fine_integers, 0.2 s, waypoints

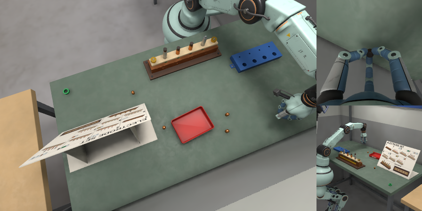R 633 195 90, 10 3 -99, -24 97 1, 10, tips 0 -12 146, 14 7 146, -10 6 146. Base. Camera 698 -345 760, -30 4 -95, 20 98 -2
63330,19470,8964,-3717,30126,330,1036,0,-1243,14604,1350,719,14586,-1023,591,14634,0,0,0

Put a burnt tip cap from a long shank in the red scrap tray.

63328,19468,8959,-3716,30127,327,0,0,-208,14078,48,-11,13858,430,-57,13837,0,-418,0
